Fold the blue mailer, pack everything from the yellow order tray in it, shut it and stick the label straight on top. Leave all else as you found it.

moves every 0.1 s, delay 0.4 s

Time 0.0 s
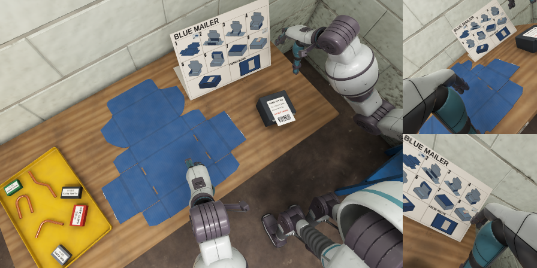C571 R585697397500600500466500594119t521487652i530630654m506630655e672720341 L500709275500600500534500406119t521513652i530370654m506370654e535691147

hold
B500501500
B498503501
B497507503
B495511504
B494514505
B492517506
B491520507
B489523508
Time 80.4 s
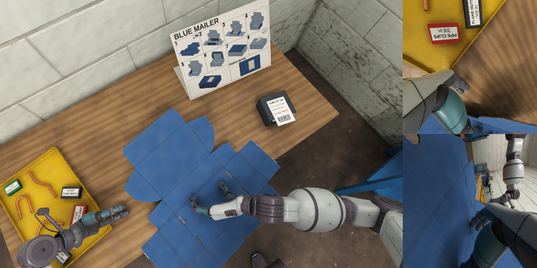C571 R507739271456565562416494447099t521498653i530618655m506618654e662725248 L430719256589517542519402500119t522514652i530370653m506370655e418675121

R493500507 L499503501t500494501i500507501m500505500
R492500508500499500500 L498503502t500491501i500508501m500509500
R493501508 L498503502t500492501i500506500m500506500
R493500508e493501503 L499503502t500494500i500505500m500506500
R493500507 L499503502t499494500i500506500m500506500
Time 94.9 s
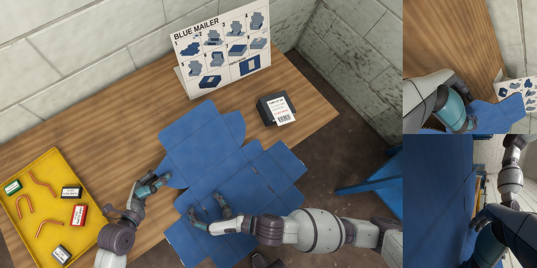C571 R504740260449550570417492445087t519504653i529612655m506613654e663731231 L467715286580501560538422450035t522469654i530413655m506413655e427693124

Lt500495500i500505500m500505500
Lt500495500i500505500m500505500
Lt500495500i500506500m500505500
Lt500495500i500506500m500505500
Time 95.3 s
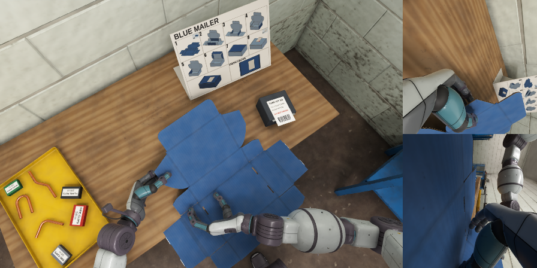C571 R504740260449550570417492445087t519504653i529612655m506613654e663731231 L467715286580501560538422450023t522463654i530420655m506420655e427693124

Lt499495500i500506500m500505500
Lt499495500i500506500m500505500
Lt500495500i500506500m500506500
Lt500494500i500506500m500506500
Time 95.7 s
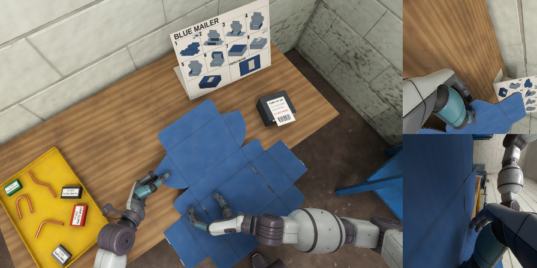C571 R504740260449550570417492445087t519504653i529612655m506613654e663731231 L467715286580501560538422450010t522457654i530427655m506426655e427693124

Lt500498499i500502499m500501499
Lt501490496i499506497m500501498
Lt502483493i499511495m501504497
Lt503478491i499514494m501506497
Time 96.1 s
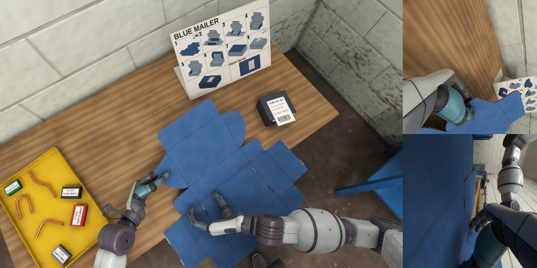C571 R504740260449550570417492445087t519504653i529612655m506613654e663731231 L467715286580501560538422450000t521453654i530432656m506432655e427693124

Lt502480492
hold
Li500514494
R500498500
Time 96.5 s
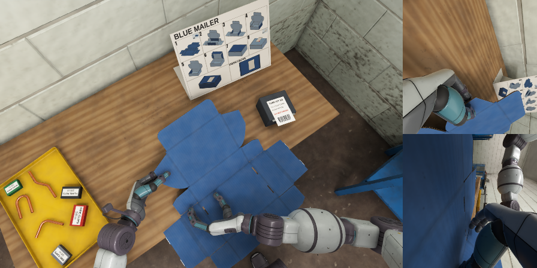C571 R504740260449550570417492445087t519504653i529612655m506613654e663731231 L467715286580501560538422450000t521451653i529433655m506432654e427693124

R500494500
R500490500t502499500
R500490501t501498500i500502500m500502501 L499500500
R499493503499500499500 L493500501
R497497504498500499500t500498500i500502500m500502500 L488500502
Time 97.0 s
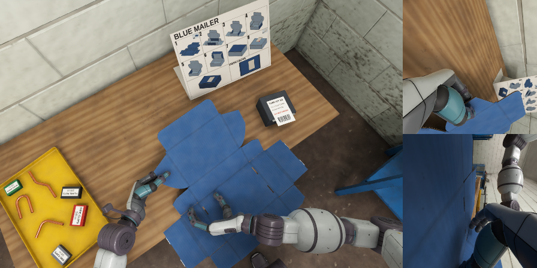C571 R504739260449550570417493445088t520504653i529612655m506613654e663731232 L467716286580501560538422450000t521451653i530433654m506432654e427693124

R496499505498500499500t500498500i500502500m500502500 L485500503500501499500
R496500505498500498500t500497500i500502500 L485501503
R497500505498500498500i500502500m500502500 L484500503e498497503
R497500505498500498500t500498500i500502500m500502500 L484500503
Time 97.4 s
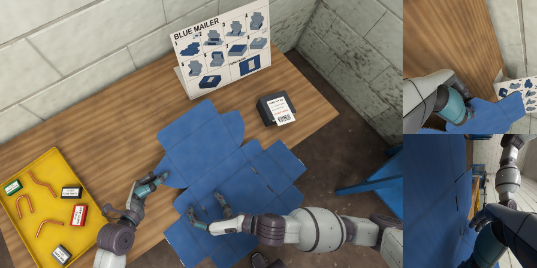C571 R503736261449551570417493445092t521502653i530614655m506615655e661731235 L465715286580501560538422450000t521451653i530433654m506432654e427693124

R497500506497500498500t500498500i500502500m500502500 L484500502501501501500
R497500506497500498500t500498500i500502500m500502500 L485501502
R497499506t500498500i500502500m500502500 L484500504
R497499505498500498500t500498500i500502500m500503500 L484500507
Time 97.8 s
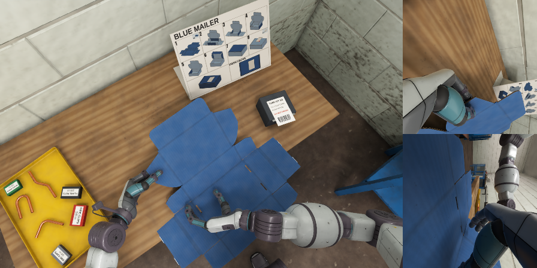C571 R502736262450554568417493445096t521499653i530616655m506616655e660731238 L460716287580500559537422450000t521451653i530433654m506432654e426692126

R496499505498500498500t500498500i500503500 L485500508500501500500
R496499506498500499500t500498500m500502500 L485500509
R497500506497500499500t500498500i500502500m500502500 L485500509
R497499505497500498500t500498500i500502500m500502500e493501505 L484500508500500500500
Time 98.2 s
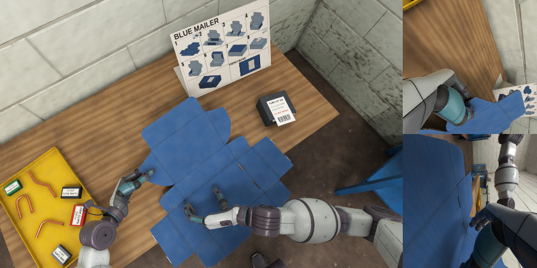C571 R501736265452557566416493445102t521497653i530619655m506619655e657730242 L452715289581500559537423449000t521451653i530433654m506432654e426693128

R497499505498500498500t500498500m500503500 L483500508
R497499504498500498500i500502500 L484500508500501500500
R497499505498500498500t500498500i500502500m500503500 L485499509
R497499506498500498500 L485500509
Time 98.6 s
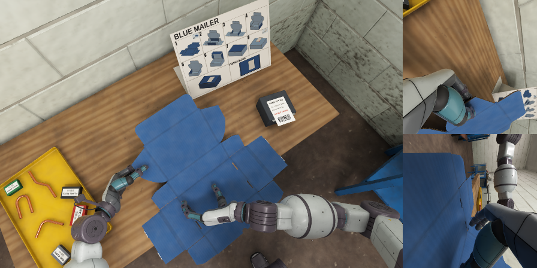C571 R499736267453561564416493446107t521494653i530622655m506621655e654730246 L445715293582500558536422448000t521451653i530433654m506432654e427694133

R497499506498500498500t501498500i500502500m500502500 L485501509
R497499505498500499500t501498500m500502500 L485501509500500500500
R497499505497500499500i500502500m500502500 L485500509
R497499505497501498500t500498500m500503500 L485500509500501500500
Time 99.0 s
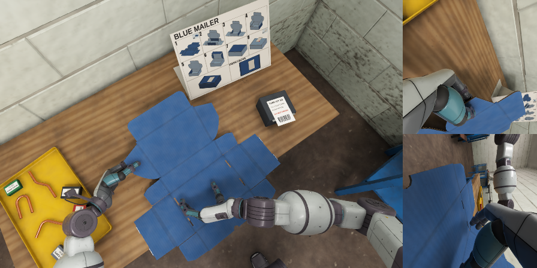C571 R498735269455564563416494446112t521492653i530625655m506624655e652729248 L439715296582500557536422448000t521451653i530433654m506432654e427694137

R497499506498500498500t500497499i500502499 L485499509e498496514
R496500506498500498500t500499500i500502500m500501500 L484500509
R497500506498500498500t500498500i500504499m500502500 L484500509500500501500
R497499505498500499500t500499500 L486500508
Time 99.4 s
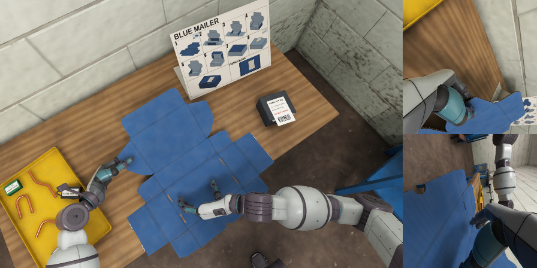C571 R497735271457567561416494446116t522490653i530627654m506627655e649729251 L433716299583500556535422448000t521451653i530433654m506432654e427695142

L491499505
L497500501500500500500
R500500500
hold
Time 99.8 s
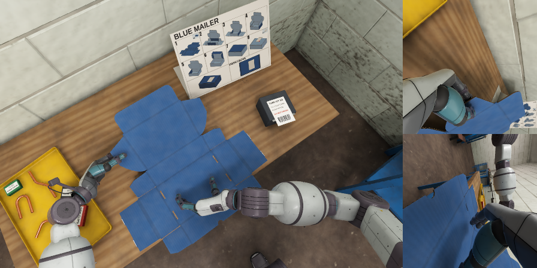C571 R496735274459570559416495447119t522488652i530628654m506629655e646728254 L426716303583500555535422448000t521451653i530433654m506432654e427693149

L500500500
hold
hold
hold
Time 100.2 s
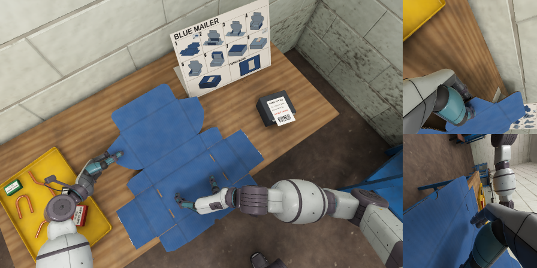C571 R495735275459570558416495447119t522486652i530630654m506630655e646727255 L424715305583500555535422448000t521451653i530433654m506432654e427693151

Lt503481493i499514494
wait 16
R500503500 Lt502485495i499511496m500504498
R500506500 L499500500t501495499i500504499m500501500
R500507499 L495500497t500501500i500499500m500499500
R500507499 L489500493t500499500i500500499m500500499
R500506499 L485500491t500500499i500500499m500500499
R500506500 L484500491t500499500i500501500m500501500
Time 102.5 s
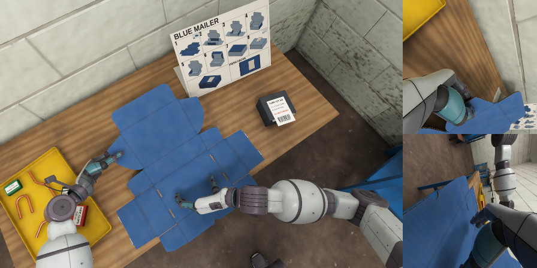C571 R495736275459570558416495447119t522486652i530630654m506630655e646728255 L424716305583500555535422448000t521451653i531433655m506432654e427693151

R500506500 L485500491t500501499i500499500m500498500
R500506500 L486501492499500499500i500498500
R500504500 L488504500495501497500t500504499i500496500m500495500
R500503500 L490508508489502493500t500502500i500498500m500499500
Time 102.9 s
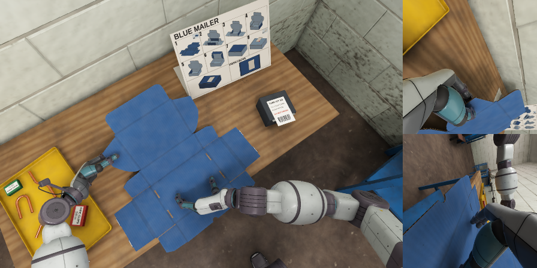C571 R495739274459570558416495447119t522486652i530630654m506630655e647728254 L419715302583500555535422448001t521453653i531431654m506431654e426693150

L492511514486503491500
Rt503500500 L492513515485503492500t500500501i499501500m500500501
L492512515485503492500t500499500m500499500
Ri501500500 L493511514486503492500t501494499i499505499m500501500
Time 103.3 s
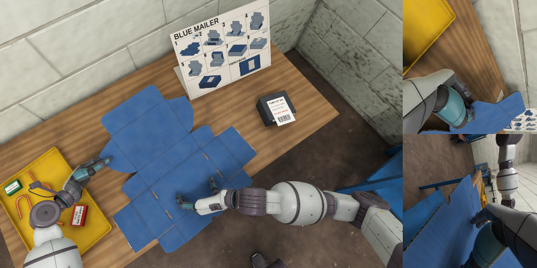C571 R495740274459570558416495447119t520486652i529630654m506630655e647728253 L413717301584500554530417454007t521456652i531428655m506428654e425690154

Rt504501501 L501509514485503492500t501500500i500501500m499500500
L510507515485504493500t501495499i500503499m500502500
Rt505501501 L518506516485505493500t501491497i500505498m500503499
L524506516485505493500
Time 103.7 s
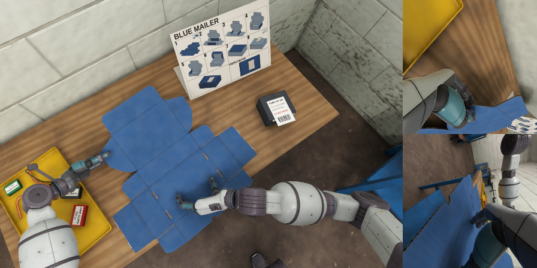C571 R495740274459570558415495447119t520485651i529630653m506630655e647728253 L410722307586499550516405472006t521455653i530430654m506428654e426685172

Rt505502501 L526506517485505494500m500504498
Ri502500500 L527508517485505494500m500505498
R499503501499500500500t504505502 L529508514486505494500t501491497
Rt503505502 L532508511488505495500t501489497m500506498
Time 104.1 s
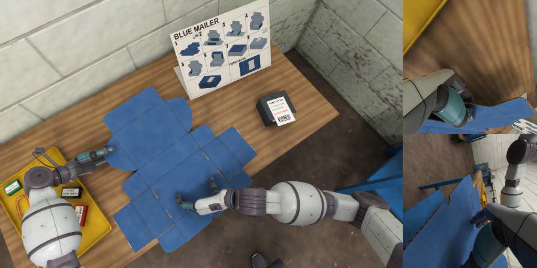C571 R495740274459570558415495447119t521484651i529630653m506630655e647728253 L416725312589499545503400492001t522452652i530434653m506428654e431679189

Rt503506502i501500500 L535506507491505497500e509499514
Rt503506502 L537505503493506498500
Rt503506502 L537504500494506498500t503488496i500502499
Rt503506502i501499500 L537505500494505497500t503490497i500501500m500505498
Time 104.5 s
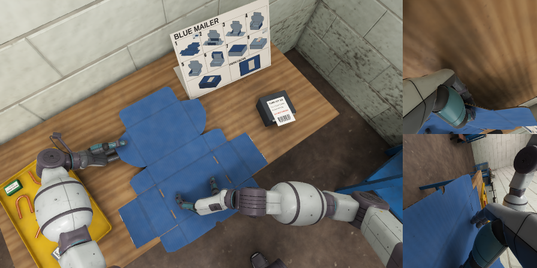C571 R495740274460571558415495447119t522484651i530630653m506630655e647728253 L428728318592500540495401512002t521454652i530436652m506427654e438675205

Ri501497501 L534504498496504498500
Ri501496501 L530502495497504499500t503490497i500499500
Rt504506502i500495502 L525501490498504499500
Ri500495502 L523500488499503499500t503491497
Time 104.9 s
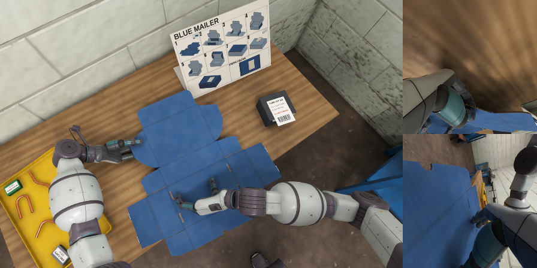C571 R495740274460571558415495447119t521485651i530630653m506630655e647728253 L442729318594500533493403521002t520455653i530437652m506427655e440677206

Ri500495501 L522501487500503499500t503489497
Rt504504501 L522502487t503486496i500502500m500506498e492510479
Ri500498500 L522500487500502499500t503484495i500503499m500507498
R499504503i500498501 L522500486500503500500
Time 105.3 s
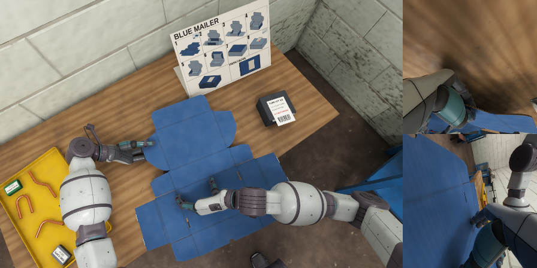C571 R495740274460571558415495447119t521487652i530625655m506630655e647728253 L452729315596501528494403524004t521456653i530436652m506426654e439682200

Ri500496501 L520499487503503501500
Rt502505501i500498501 L517497488507502502500t504486495
Ri501501499 L514496488511501503500
Rt501507501 L511494488514501504500
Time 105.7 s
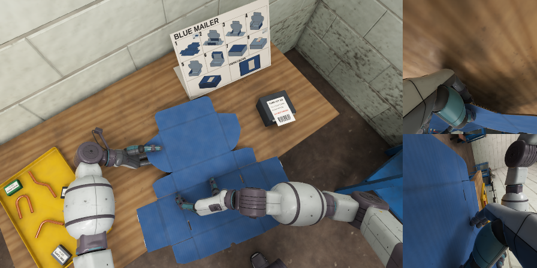C571 R495740274460571558415495447119t522486652i530622655m506630655e646728253 L460729310597501525495403523003t521455653i530438651m506426655e436685191

Ri501502499 L511495488515501505500
Rt500507501 L510495489514501505500t502484495i500502499
L508498492509501503500t501484495i499503499
Ri500499501 Lt501484495i499504499
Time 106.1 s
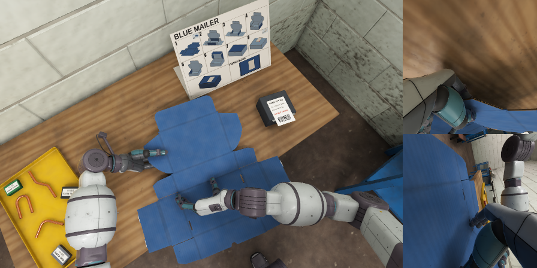C571 R496740274460571558415496448119t523485651i530620655m506630655e646729253 L464726305597502524501400507002t523455653i530438651m506427655e432689181

Rt499505501i500498500 L504503498
Ri500497501
Ri500496501 Lt501486496i500503499
Ri500497501
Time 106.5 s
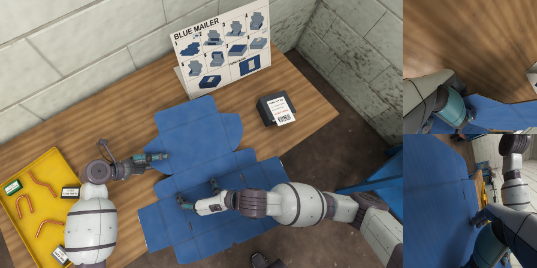C571 R496739274461571559415496448118t523488651i530622655m506630655e646729252 L466724303597504523506400492001t523454652i530437652m506428654e431691173

Lt500487496i500502499m500505498
Rt499506502i500497501 Lt500488496
Rt498506501 Lt500489497i500501500m500504499
Ri501498500 Lt500490497
Rt498505501i501500500 L504503498
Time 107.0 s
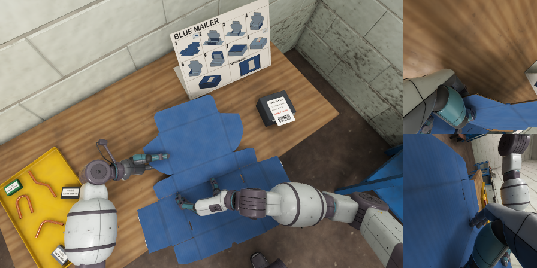C571 R496740274461571559415496448118t523487651i529620656m506630655e646729252 L466724303597504524506400492002t523454653i529437652m506428654e430691173

Ri501501499 Lt500491497i500501499
Lt500493498i500500499m500504499
Ri501500500 Lm500503499
Ri501501500
Ri501500500 Lt501491498i500501500m500504498
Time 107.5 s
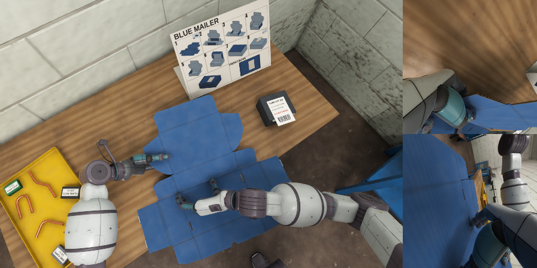C571 R496740274461571559414496448117t522488652i529620656m506630655e646729252 L466724303597504523506400492002t522454653i529437652m506427655e430691173

Ri501500500 Lt501490497i500502500
Rt498504500
Ri501499500
Rt498505501 Lt501492497
Rt498504501i501498501 Lt501493498
Ri501497501 Li500501500
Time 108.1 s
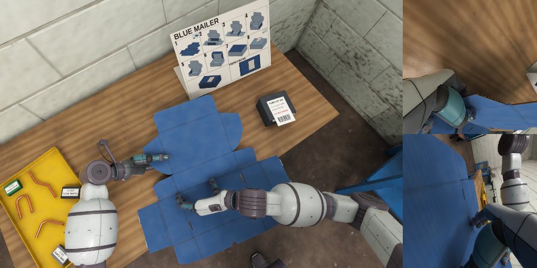C571 R496740274461571559415495448117t522487651i529620656m506630655e646729252 L466724303597504523506400493002t522454653i529436652m506427655e430691173

Ri501497501 Lt501491498i500501499
hold
hold
R500499502t499505501 Lt501489497i500503499
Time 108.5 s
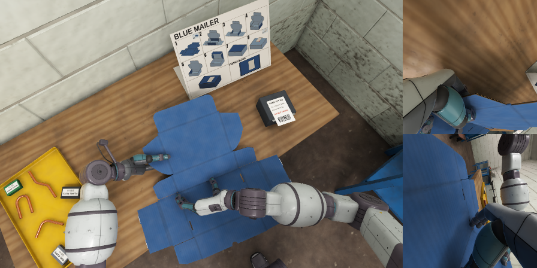C571 R496740274461571558415495448117t521487651i529619656m506630655e646729252 L466724303597504523506400493002t522455653i529437652m506427654e430691173

R501493500 Lt502483494i500507497m500507497
R501489499 Lt503482494i500508497m500508497
R502488497t500497500i500508498 L500499500501499500500t503484494
Rt501495500i500511498 L495498500505499502500t503487495i499507497
R500498499i499511498 L490497500509499503500t503485495i499508497
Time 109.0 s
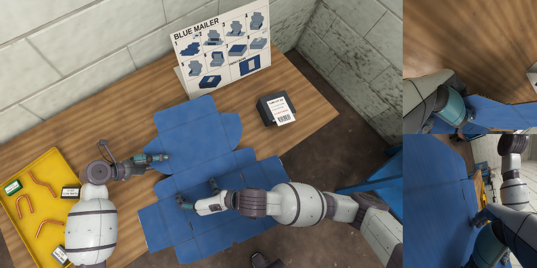C571 R496739274460571558415495448115t521489652i530619656m506630655e646729252 L466724303597504523506400493002t521454653i530436652m506427655e430691173

Rt501498500 L488495501511498504500t503483494i499509496
R500500500 L487495501512498504500
L487495501512498504500i500510496
L489496500511498504500e497502486
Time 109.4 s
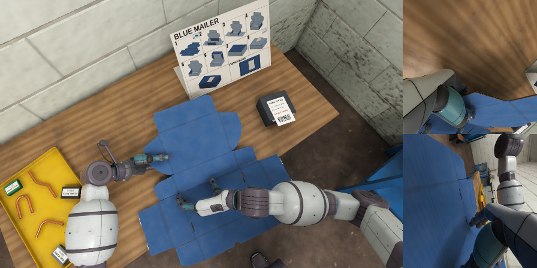C571 R496735273459571558415495447118t520488652i530624655m506630655e647728254 L466724303597504524507401490000t521452652i530436652m506428654e430691172

L488497501510497504500
L486497501509497503500
L485498501507497502500
L485499501505496502500
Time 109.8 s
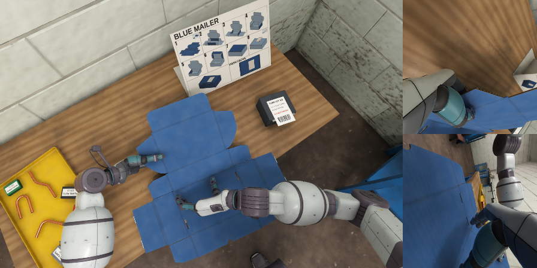C571 R496735273459571558415495447119t521486652i529628654m506630655e647728254 L460722303596506527514405471000t522452652i529436652m506429654e429693165

L485500501505496502500
L484499501505496502500i499512495m500504499
L484499501505496502500
L484500501505496503500
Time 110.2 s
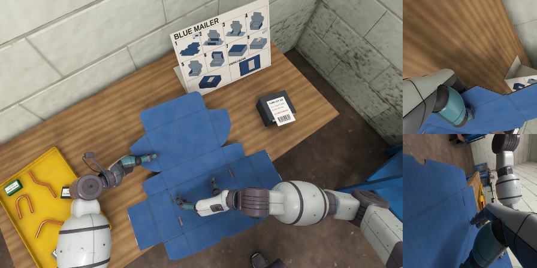C571 R496735273459571558415495447119t521486652i529628654m506630655e647728254 L454721304594507532520410460000t522452652i530436653m506430654e429694161

L485501501504496502500
L484500501505496502500
L484499501505497502500
L485499500505497502500
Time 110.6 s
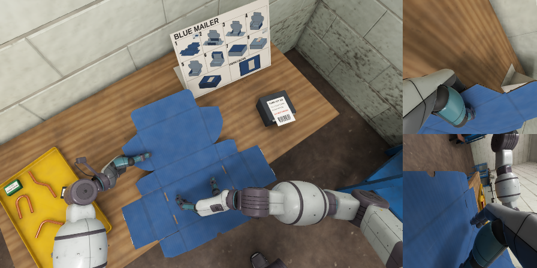C571 R496735273459571558415495447119t521486652i529628654m506630655e647728254 L448720305593507537525414456000t522452652i529436653m506431654e429694159

L485499501505496502500i501513494m500501500
L486500501505496502500
L492500500
L497500500501499501500
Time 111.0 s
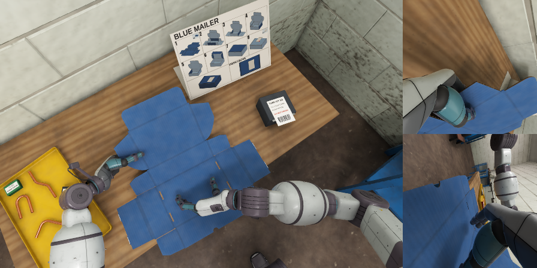C571 R496735273459571558415495447119t521486652i529628654m506630655e647728254 L440720306590508543531419451000t522452652i529435653m506432654e429695156

hold
hold
R496503500500501500500 Lt501479492i498515492m500502499
R491507500500502500500 Lt502475490i498518491m500503498
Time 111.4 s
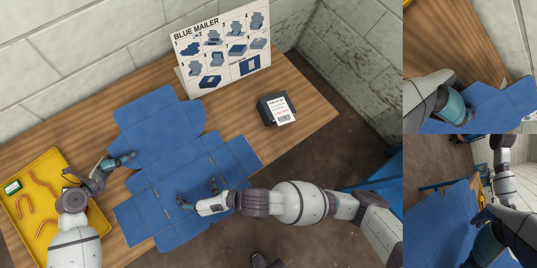C571 R496735273459571558415495447119t521486652i529628654m506630655e647728254 L436720306588508547534422448000t523452653i531435653m506432654e429696155

R489509500500502500500 Li498519490
R489509501500503500500 Lt502480493i499515493
R490509501500503500500 Lt500493498i498506498m500501500
R491508501501502500500 Lt499500500i498499500m500499501
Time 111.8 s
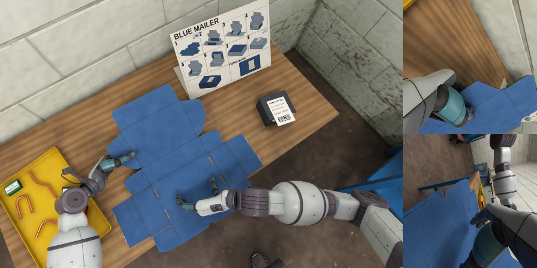C571 R495736273460571558415495448119t521486652i529628654m506630655e645729253 L435720306588508547535422448000t523452652i530435653m506432654e429696155

R494505500 Lt499501500
R498503500500501500500i501502499 Li499499500m500499500
Ri501503499 Lt500501500m500498500
Rt503503501i502504499 Lt500503500i500497500m500496500
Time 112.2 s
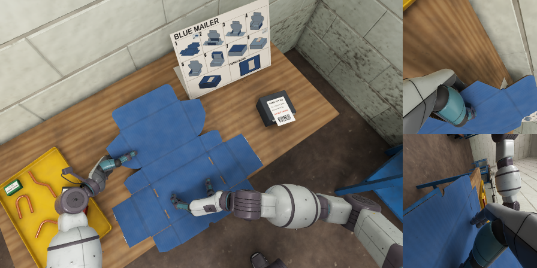C571 R491740273462571559413495451119t521486652i529628654m506630655e641732250 L435720306588508547535422448000t523452653i532435653m506432653e429696155

Lt499508500i500491500m500492500
Ri502504499 Lt499510499i500486500m500491500
R499503500t504504501i502503499 Lt499508500i499490501m500493500
Rt504504502 Lm500496500
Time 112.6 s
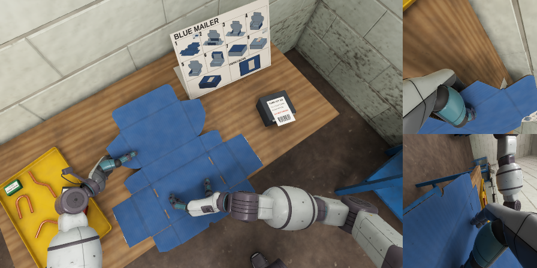C571 R490740273463571560412495452119t519484651i529627654m506630655e639733249 L435720306588508547535422448002t523454653i530433653m506431654e429696155

Lt500501501
Rt505505502 Lt500502500i500498500m500497500
Lt500505500i500495500m500494500
Li500494500m500494500
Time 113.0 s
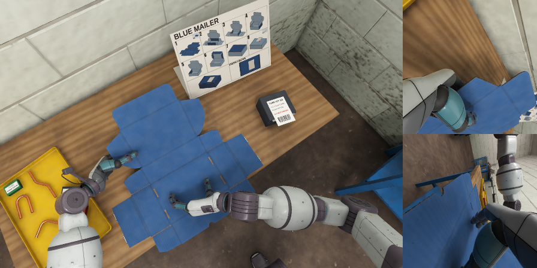C571 R490740274463570561412495452119t520484651i529630653m506630655e639733249 L436720306588508547535422448021t522463653i530421654m506422654e429696155

Rt506505502i502501500 Lt500504500
hold
Rt506506502
Lt500502500i500498500m500498500
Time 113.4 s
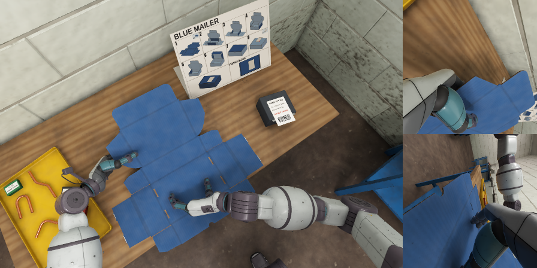C571 R490740274463570561412495452119t520485651i530630653m506630655e639733249 L436720306588508547535422448028t522466653i530418654m506418654e429696155

Rt506506502 Lt500503500
Ri502500500
hold
Rt507506502 L498501500
Ri502499501 L491500496
L483500492e496494496
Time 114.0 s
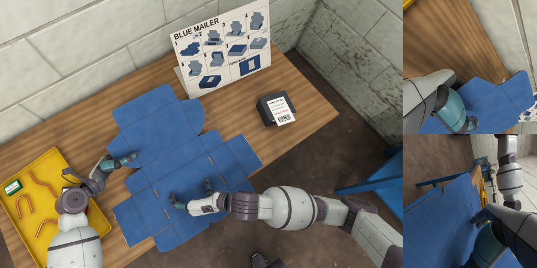C571 R490740274463570561412496452119t521485651i530631653m506630655e639733249 L436720306588508547535422448039t521471653i530412654m506412654e429696155

Rt507506502 L480499490
L480499490
Rt506507501 L480500490
L480499490
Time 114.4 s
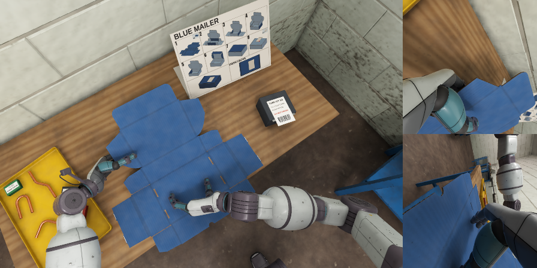C571 R490740274463570561412496452119t521486652i530630653m506630655e639732249 L432720304588508547535422448040t521472653i530412654m506412654e428695154

Rt507507502i501500500 L479498490
Rt507506502 L479498490
Rt507503501 L479499490
L480501491
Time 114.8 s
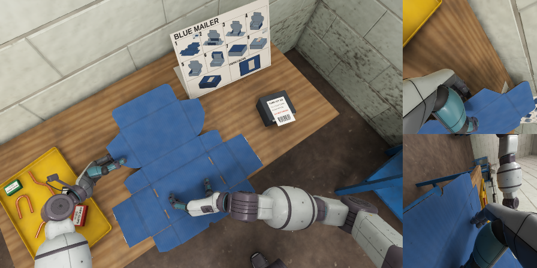C571 R490740274463570561412496452119t521486651i530629654m506630655e639732249 L425719300588508547535422448040t521472653i530412654m506412654e427694152

Ri501501500 L488500495
L496500498
L500500500
hold
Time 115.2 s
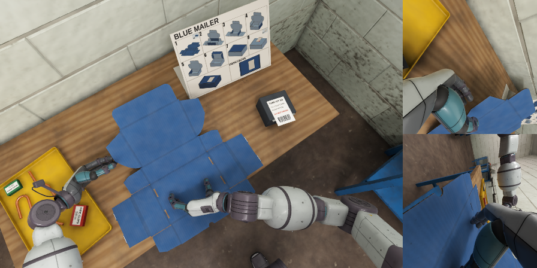C571 R490740274463570561412496452119t521487651i530629654m506630655e639732249 L415718295588508547535422448040t521472653i530412654m506412654e426692151

hold
hold
Rt508503500
hold
Rt508503501
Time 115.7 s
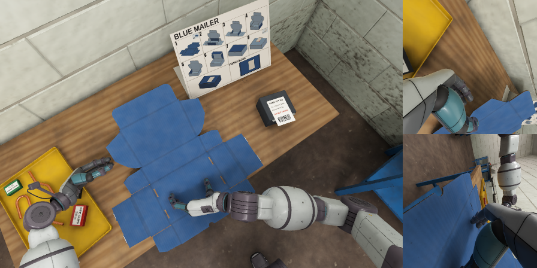C571 R490740274463570561412496452119t521487651i530630653m506630655e639732249 L414718295588508547535422448040t521472653i530412654m506412654e426691151

Rt509504501
Ri501499501
Rt511505502
Rt509505502
Rt507505501i501499500
Rt507505501
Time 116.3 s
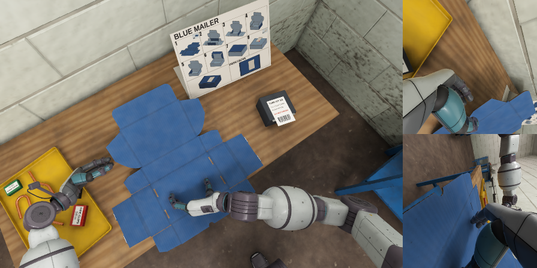C571 R490740274463570561412496452119t521487651i530630653m506630655e639732249 L414718295588508547535422448040t521472653i530412654m506412654e426691151

Rt506504500
hold
Rt505503500
Rt506502500i501503499
